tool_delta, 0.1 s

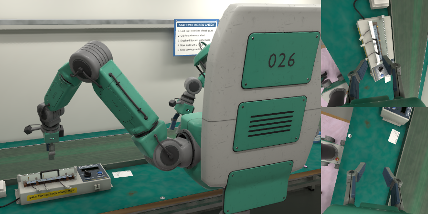R 77 559 1641, -34 94 -9, -44 -8 89, 46. L -425 582 1400, -16 92 36, -37 -40 84, 40. Base. Camera 801, 0 27 96, 100 -2 0

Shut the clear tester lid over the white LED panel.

done
